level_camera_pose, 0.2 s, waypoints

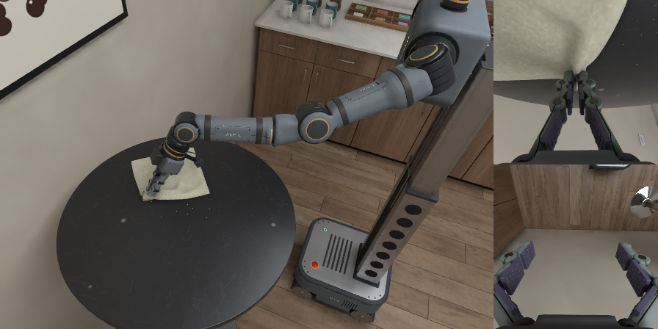R 370 490 1387, 0 100 0, -38 0 -93, 106. L -227 795 640, -46 86 -19, 37 -1 -93, 5. Camera 1908, 4 73 69, 100 -5 0
R593623597500600500462500407106 L443699410454586481537499407005

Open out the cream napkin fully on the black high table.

L445692413454587481537500407004
